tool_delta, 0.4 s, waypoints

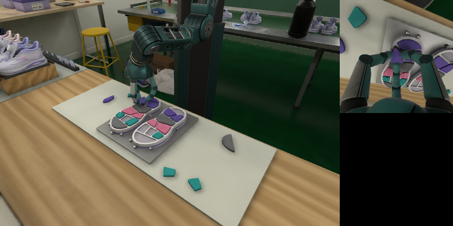R -112 415 665, 0 100 0, 63 0 -78, 26, tips 0 -20 152, 19 11 152, -19 11 152. Base. Camera 1300, -1 59 81, 100 1 0

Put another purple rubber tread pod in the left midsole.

R500500500500500500506t500497500i502501500m497501500 B500500500
